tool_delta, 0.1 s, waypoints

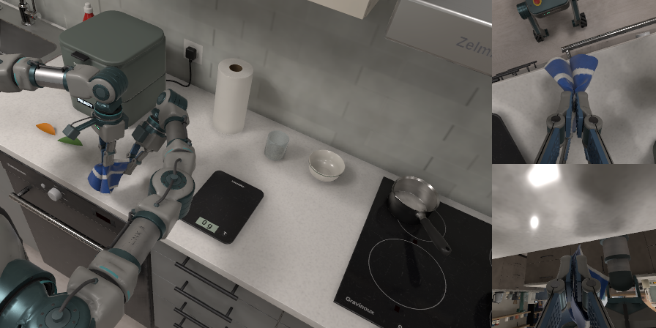R -215 860 782, -50 73 -47, 67 -1 -74, 2. L -252 782 737, -10 99 -10, -68 0 74, 4. Base. Camera 931, 10 71 70, 99 -14 0

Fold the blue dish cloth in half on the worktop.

R500500500500502500499 L500500500500499500504 B500500500
